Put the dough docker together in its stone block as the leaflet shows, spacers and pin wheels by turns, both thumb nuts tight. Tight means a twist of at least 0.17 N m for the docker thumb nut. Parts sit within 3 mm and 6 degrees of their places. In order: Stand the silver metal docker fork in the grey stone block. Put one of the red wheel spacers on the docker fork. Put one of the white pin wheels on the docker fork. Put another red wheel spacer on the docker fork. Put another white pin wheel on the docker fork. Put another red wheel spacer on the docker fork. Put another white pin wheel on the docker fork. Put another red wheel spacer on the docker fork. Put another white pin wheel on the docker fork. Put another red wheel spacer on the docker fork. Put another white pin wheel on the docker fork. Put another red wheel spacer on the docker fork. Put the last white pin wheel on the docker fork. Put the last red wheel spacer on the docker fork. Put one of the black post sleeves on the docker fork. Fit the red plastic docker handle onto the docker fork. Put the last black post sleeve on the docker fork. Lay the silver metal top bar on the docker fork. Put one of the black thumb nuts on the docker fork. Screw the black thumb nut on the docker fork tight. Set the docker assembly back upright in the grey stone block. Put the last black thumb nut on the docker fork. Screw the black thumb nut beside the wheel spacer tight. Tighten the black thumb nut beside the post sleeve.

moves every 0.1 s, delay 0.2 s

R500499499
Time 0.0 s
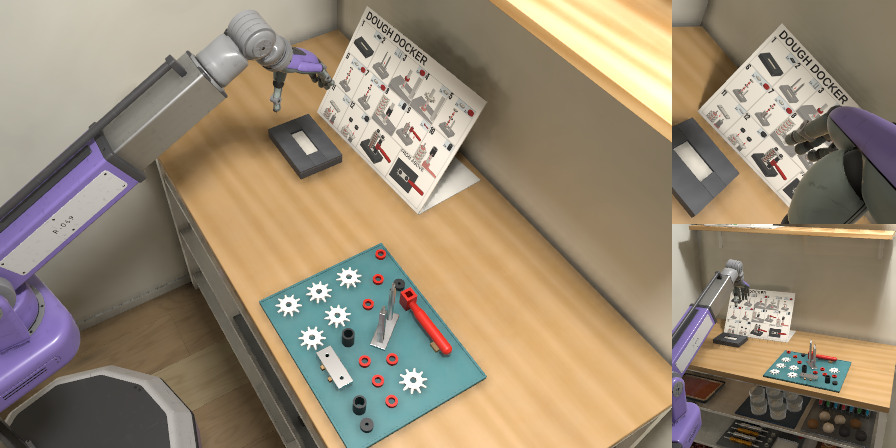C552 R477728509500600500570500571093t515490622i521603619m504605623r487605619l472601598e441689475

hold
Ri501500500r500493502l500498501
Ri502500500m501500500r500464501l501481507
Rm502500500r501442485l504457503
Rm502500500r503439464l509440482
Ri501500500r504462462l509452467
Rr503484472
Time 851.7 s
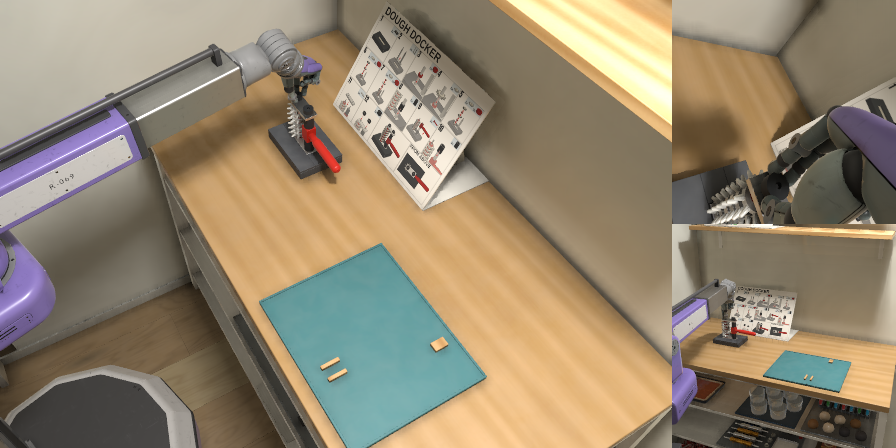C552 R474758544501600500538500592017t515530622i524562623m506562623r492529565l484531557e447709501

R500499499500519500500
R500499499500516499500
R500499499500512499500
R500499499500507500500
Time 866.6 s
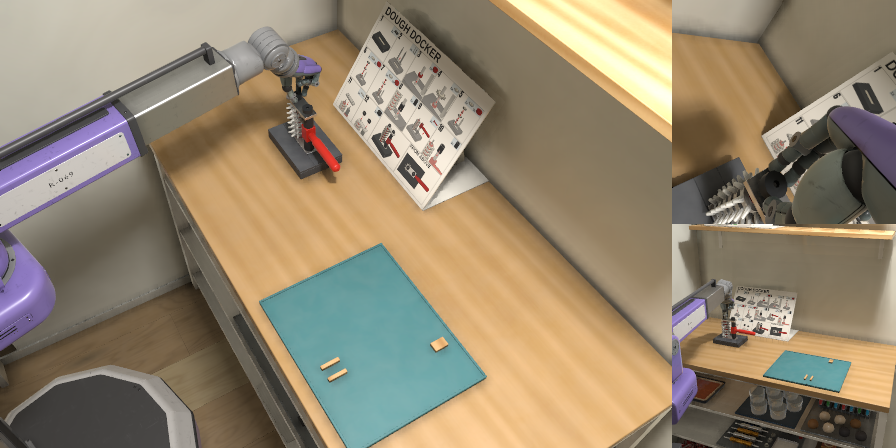C552 R474758544501600499551500586018t513530622i524565623m506562623r492529564l483531556e443709502

Rt501497500i500503500m500503500r501500500
Rt502494500i500506500m500509500r500500503l500500502
Rt502494500m500511500r500499505l500500508
Rt501497500m500506500r499502509l500500506
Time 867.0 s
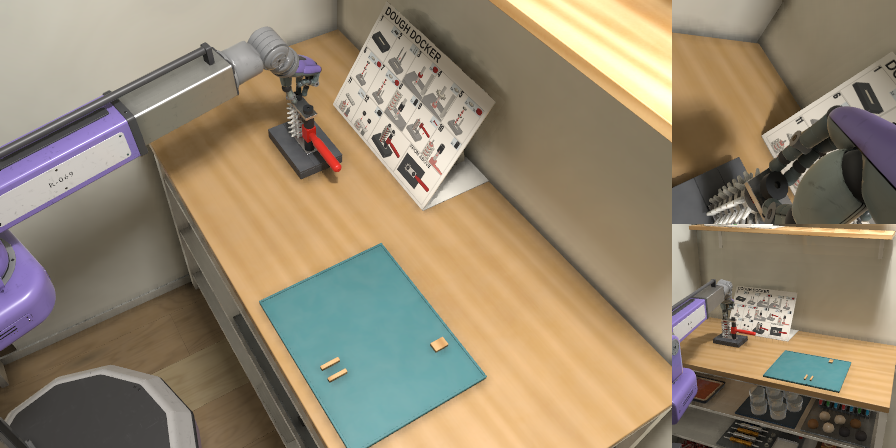C552 R474758544501600499552500586022t513528622i524567623m506564623r492529565l483531557e443709502

Rm500501500l500501508
Rr499502505
Rr500501504l500501506
hold
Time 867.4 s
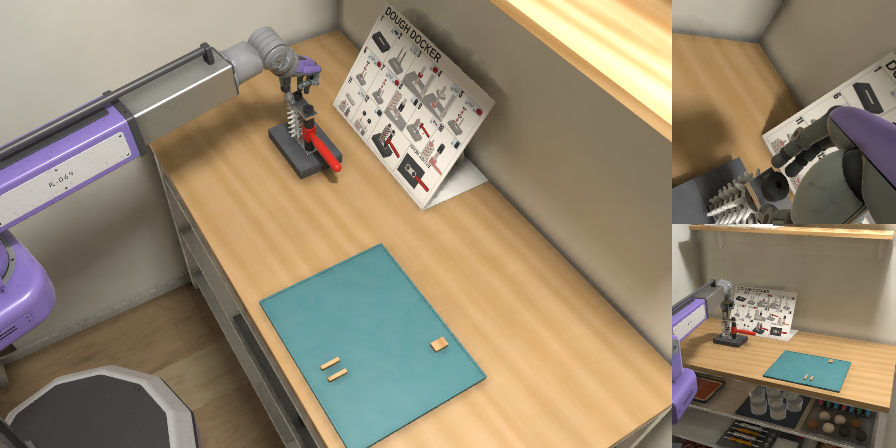C552 R474758544501600499552500586034t515523622i524572623m506572623r492530573l483531564e443709502

hold
R500499498500507500500l500501502
R500499498500514500500
R499499499500514500500
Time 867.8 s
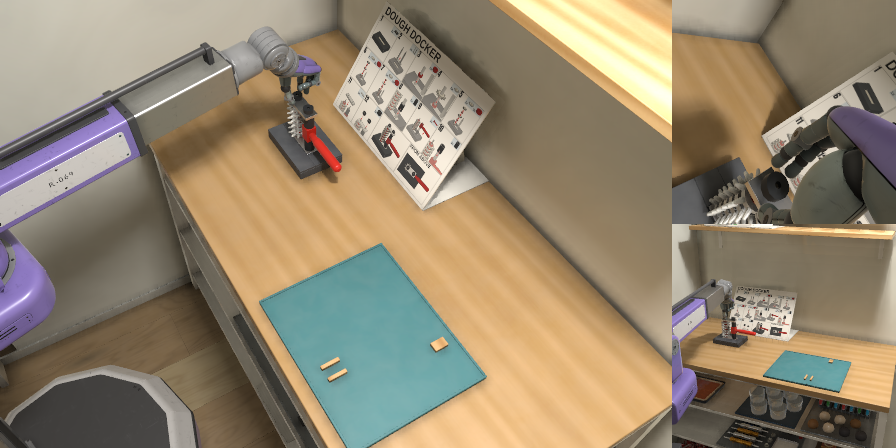C552 R474758544501600499552500586033t515523622i524572623m506572623r492531578l482532569e443709502

R499499499500510500500
hold
R500499499
hold
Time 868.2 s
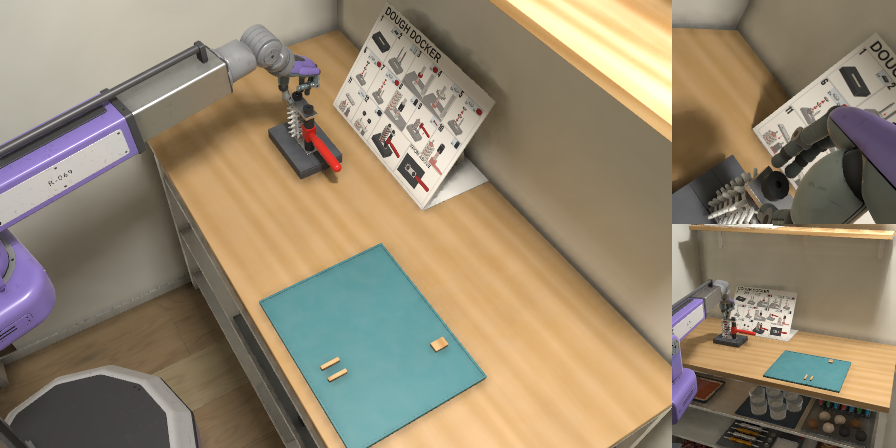C552 R474758544500600499565500576033t515523622i524572623m506572623r492531578l482532570e439709504

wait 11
Rt500503500i500497500m500497500
Rt500505500i500495500m500495500
Rt500505500i500495500m500495500
Rt500505500i500495500m500495500
